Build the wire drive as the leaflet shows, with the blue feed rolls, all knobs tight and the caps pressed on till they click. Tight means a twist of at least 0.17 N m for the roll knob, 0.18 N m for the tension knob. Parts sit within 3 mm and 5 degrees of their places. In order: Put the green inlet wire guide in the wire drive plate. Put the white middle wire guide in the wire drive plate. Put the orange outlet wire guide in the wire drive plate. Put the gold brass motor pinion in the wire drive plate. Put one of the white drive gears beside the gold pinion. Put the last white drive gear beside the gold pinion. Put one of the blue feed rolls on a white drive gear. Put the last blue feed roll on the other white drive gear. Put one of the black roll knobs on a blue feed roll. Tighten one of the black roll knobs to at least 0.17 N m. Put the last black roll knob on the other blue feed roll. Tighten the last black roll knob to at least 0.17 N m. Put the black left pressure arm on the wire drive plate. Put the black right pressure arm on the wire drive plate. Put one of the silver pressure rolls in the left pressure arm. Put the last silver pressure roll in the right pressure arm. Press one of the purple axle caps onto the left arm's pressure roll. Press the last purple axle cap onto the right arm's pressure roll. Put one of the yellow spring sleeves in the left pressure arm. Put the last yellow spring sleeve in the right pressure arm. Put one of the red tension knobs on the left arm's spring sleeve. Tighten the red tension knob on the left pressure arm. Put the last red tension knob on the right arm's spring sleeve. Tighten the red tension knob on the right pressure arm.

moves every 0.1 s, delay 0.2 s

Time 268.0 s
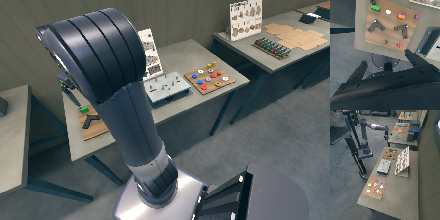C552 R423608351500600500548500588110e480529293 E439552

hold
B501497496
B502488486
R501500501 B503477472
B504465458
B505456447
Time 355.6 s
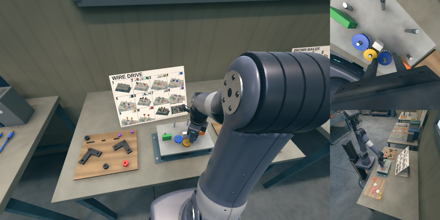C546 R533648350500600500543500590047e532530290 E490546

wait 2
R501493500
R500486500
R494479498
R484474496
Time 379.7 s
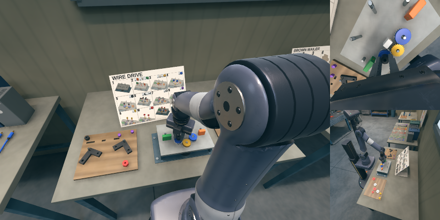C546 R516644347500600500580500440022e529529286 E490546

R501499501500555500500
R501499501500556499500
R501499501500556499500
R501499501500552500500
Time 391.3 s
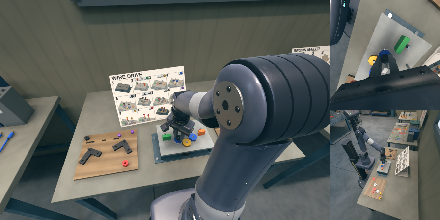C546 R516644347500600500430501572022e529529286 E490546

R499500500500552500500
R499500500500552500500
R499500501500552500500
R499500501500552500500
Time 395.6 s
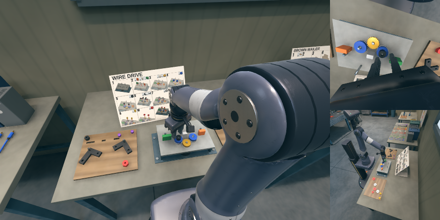C546 R510635347500600500426500433029e529528281 E490546

R440500506500477500509
R439507505500475501500
R439511505500474501500
R439511505500474501500
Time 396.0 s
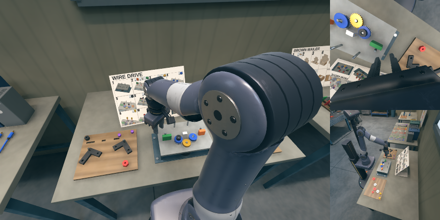C546 R486632350501600500448501414037e520530289 E490546

R438511505500474501500
R440511506500474501500
R440511507500474501500
R441511507500474501500
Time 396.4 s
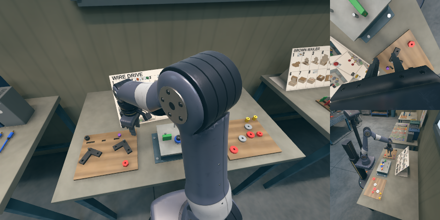C546 R459637352501600500484501401038e505536299 E490546

R441510507500474501500
R441510507500474501500
R441511507500475500500
R441511507500475500500
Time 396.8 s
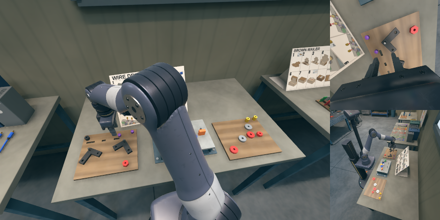C546 R433641356500600500523500403038e489547307 E490546

R443511507500476501500
R448511506500481501500
R454514505500487501500
R468517503500493501500
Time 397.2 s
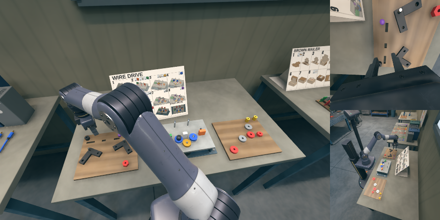C546 R408646359501600500556500417038e472565312 E490546

R480518502
R491514501
R498510501
R501504500
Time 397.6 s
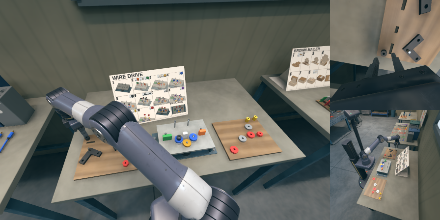C546 R395653360501600500563499423038e464578315 E490546

hold
hold
hold
hold
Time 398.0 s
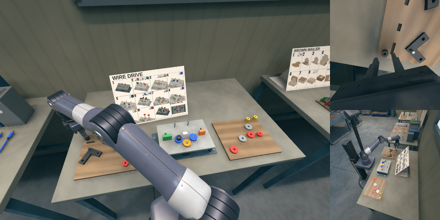C546 R395656360500600500563500422038e464578315 E490546

hold
R502498500
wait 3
R501504499500492500500
R500508499500483500500
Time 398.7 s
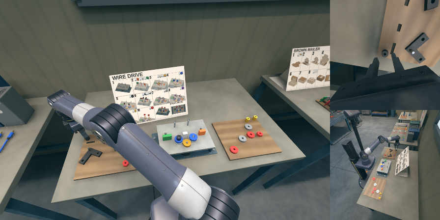C546 R395655360500600500563500422038e464578315 E490546

R500512499500476500500
R500513499500473500500
R501516500500480500500
R501516500500489501500
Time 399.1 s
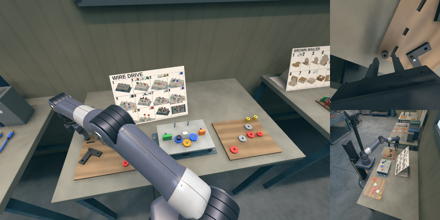C546 R395660360500600500585500447038e463580316 E490546

R501512500
R501506499500499500462
R501503499
hold
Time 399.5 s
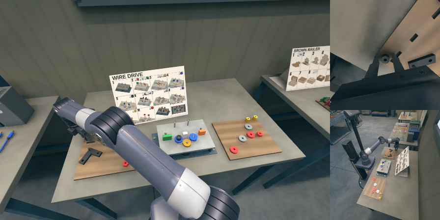C546 R395666360500600500590500456038e462582316 E490546

hold
hold
hold
hold
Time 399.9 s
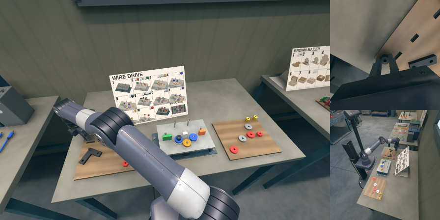C546 R395666360500600500590500456022e462583316 E490546

hold
R502492499
R506486499
R517480498500498500500
R530477498500494500500
R544478497500482500500
R555483497500470500500
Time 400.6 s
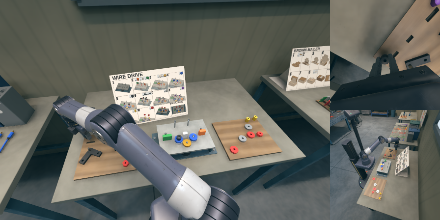C546 R399660360500600500591500458022e468573315 E490546

R559485496500462500500
R559485495500459499500
R558485494500457499500
R556486494500457499500
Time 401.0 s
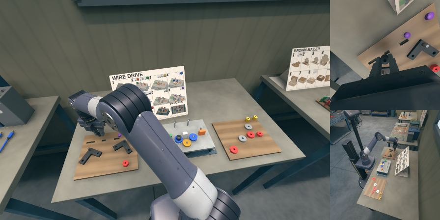C546 R422653359499600500600501503022e483553311 E490546

R556486495500457500500
R557487496500457500500
R556488497500457499500
R556488497500457499500
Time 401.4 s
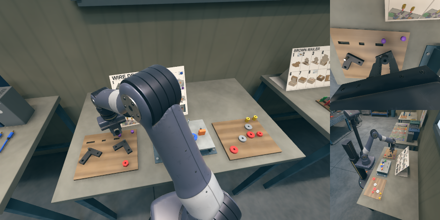C546 R446647357499600500578501563022e499541305 E490546

R557488498500457499500
R557488498500458499500
R558487497500457499500
R558487496500457499500
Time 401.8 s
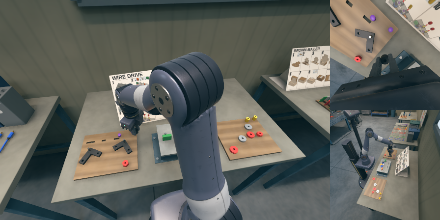C546 R470642355499600500525500597022e513534298 E490546

R559487497500457499500
R559486497500457499500
R558486496500457500500
R558487495500457499500
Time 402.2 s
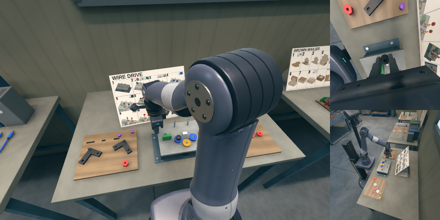C546 R495637354500600500462500592022e525530289 E490546

R557490495500461499500
R555494496500467499500
R548503497500479499500
R538512497500490499500
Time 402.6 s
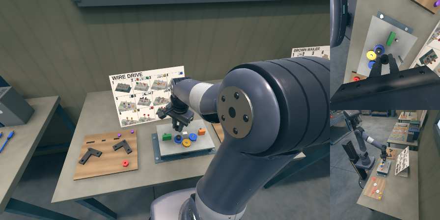C546 R520632351499600500416499555022e531528281 E490546

R523516499
R510516500500499499500
R503512500
R501506500
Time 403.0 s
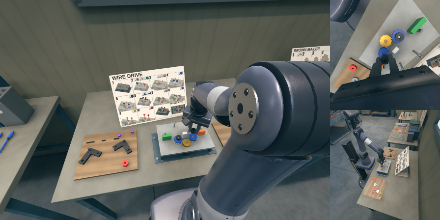C546 R533638350500600500409500542022e532528283 E490546

hold
hold
hold
hold
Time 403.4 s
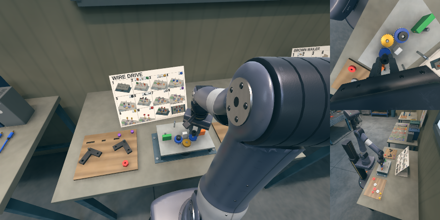C546 R534640350501600500409500542022e532528284 E490546

R500500500
R500501500
hold
R500500500
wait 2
R500502499
R500504499
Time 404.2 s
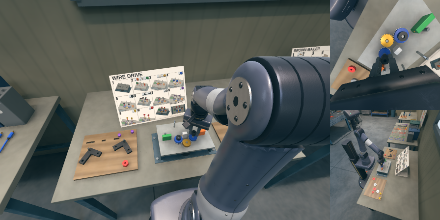C546 R533640350501600500409500542022e532529285 E490546

R500506499
R500506500
R500505501
R501504501
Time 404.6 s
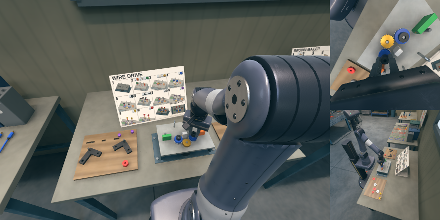C546 R533643350501600500409501542022e532529286 E490546

R501503502
hold
hold
R500501501501523500500
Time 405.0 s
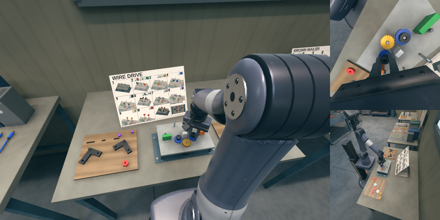C546 R533644350500600499409501542022e532529287 E490546

R500501501501547500500
R500501501501555500500
R500501501501556500500
R500501500501556500500
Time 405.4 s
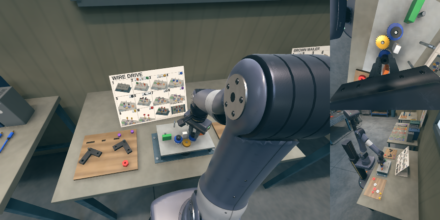C546 R533644350500600500444501583022e532529287 E490546

R500501500500557500500
R500501500500557500500
R500501500500556500500
R500501500500556500500
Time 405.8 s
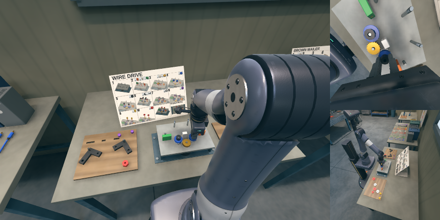C546 R533644350500600500524500597022e532529287 E490546

R500501500500557500500
R500501500500556500500
R500500500500557500500
R500501500500557500500
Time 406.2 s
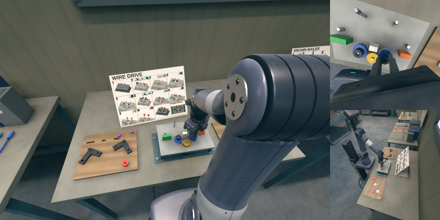C546 R533644350500600500588500548022e532529287 E490546

R499501500500556500500
R499501500500556500500
R499500500500556500500
R499500500500556500500
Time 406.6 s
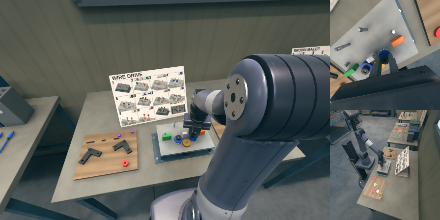C546 R533644350500600500594500466022e532529287 E490546

R499500500500556500500
R499500500500555500500
R499500500500555500500
R499500501500556500500
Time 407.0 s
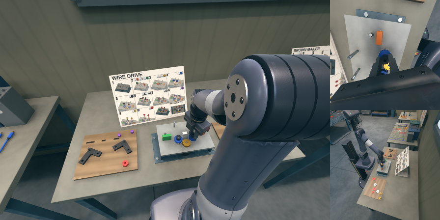C546 R533644350500600500537500407022e532529287 E490546

R499500501500556500500
R499500501500555500500
R499500501500552500500
R499500501500533501500
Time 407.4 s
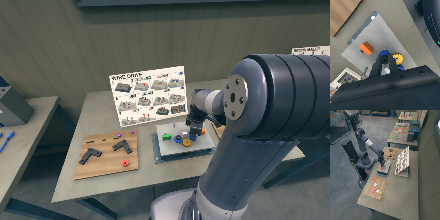C546 R533644350500600500456500410022e532529287 E490546

hold
R499500501500502500500
hold
hold
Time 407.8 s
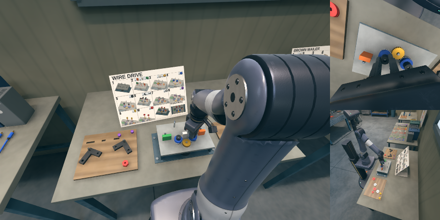C546 R533644350501600500432500427022e532529287 E490546

R499500501500499501514
R499500501500499501507
hold
R500500500500500500500
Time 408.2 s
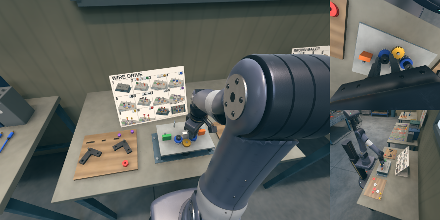C546 R533644350500600500432500426035e532529287 E490546

R500500499500496500500
R500499499500477500500
R501499500500456500500
R501500500500446500500
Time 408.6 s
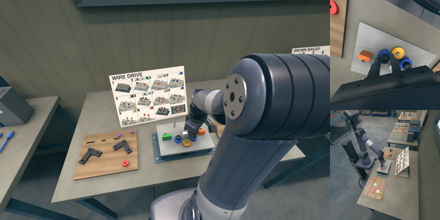C546 R533644350500600500443500418029e532529287 E490546

R501500500500444500500
R500499500500444500500
R500499500500444500500
R501500500500444500500
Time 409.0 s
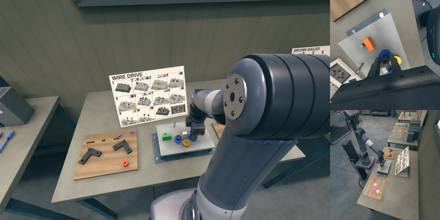C546 R533644350500600500522500402029e532529287 E490546

R501500499500444500500
R501500499500444500500
R501499500500445500500
R501500500500445500500
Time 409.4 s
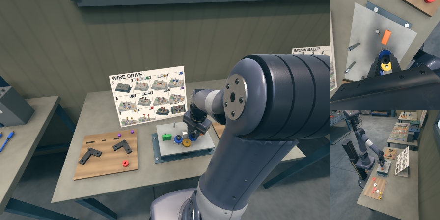C546 R533644350500600500587500451029e532529287 E490546

R500500499500444500500
R500500499500444500500
R500499500500444500500
R500499500500444500500
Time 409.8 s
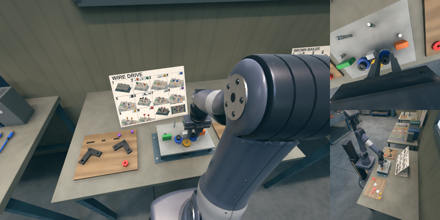C546 R533644350500600500595500532029e532529287 E490546

R501500500500444500500
R501500500500445500500
R500500500500445500500
R500499499500444500500
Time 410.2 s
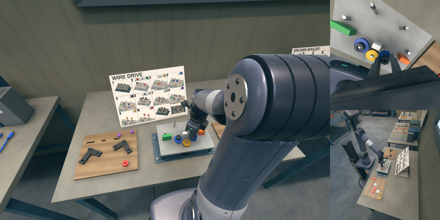C546 R533644350500600500540500592029e532529287 E490546

R500499499500444500500
R501500500500445500500
R501500500500444500500
R501499500501444500500
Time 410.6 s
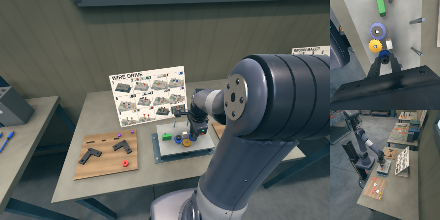C546 R533644350500600499459500591029e532529287 E490546

R500499499501448500500
R500500499500468500500
R500500500500488500500
hold
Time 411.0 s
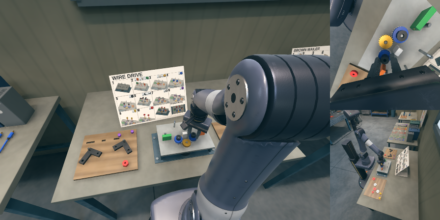C546 R533643350500600500410500543029e532529287 E490546

R501499500500500500471
hold
hold
R500500500
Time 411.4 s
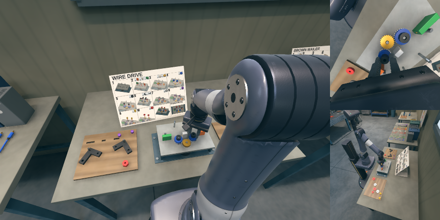C546 R533643350500600500409500541022e532529287 E490546

R500500500500504500500
R500500500500524500500
R500500500500544500500
R500500500500554500500
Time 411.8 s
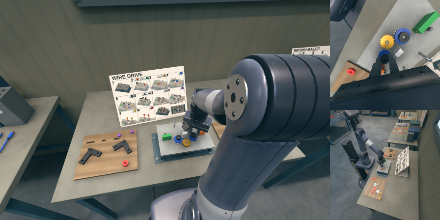C546 R533643350500600500416500554022e532529287 E490546

R500500500500556500500
R500500500500556500500
R500500500500556500500
R499500500500556500500
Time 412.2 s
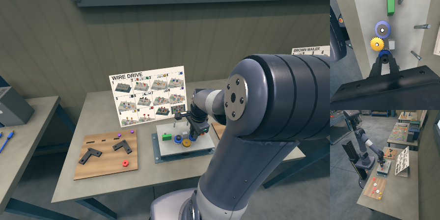C546 R533643350500600500482500598022e532529287 E490546

R499500500500555500500
R499500500500555500500
R499500500500556500500
R499500501500556500500
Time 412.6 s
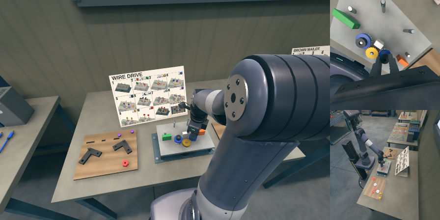C546 R533643350500600500561500579022e532529287 E490546

R499500501500556500500
R499500501500556500500
R499500501500556500500
R499500501501555500500
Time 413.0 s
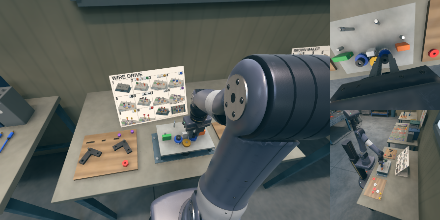C546 R533644350500600500600500507022e532529287 E490546

R499500501501555500500
R500500501500556500500
R500500501500556500500
R500500501501556500500
